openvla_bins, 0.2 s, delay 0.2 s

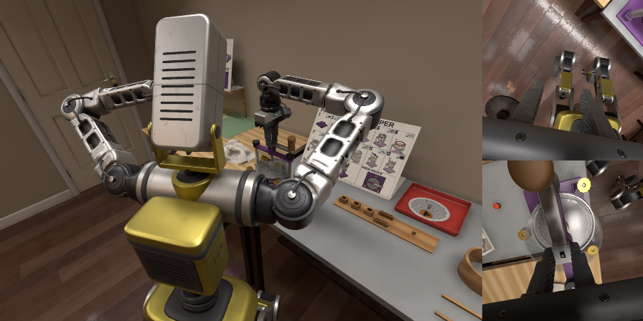R 110 -69 862, 10 84 54, -73 43 -53, 21. L -200 -35 801, 10 84 54, 93 11 -35, 48. Base. Camera 704, -10 -84 -54

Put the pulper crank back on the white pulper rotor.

128 128 128 128 128 128 0 128 128 128 128 128 128 111 128 128 128
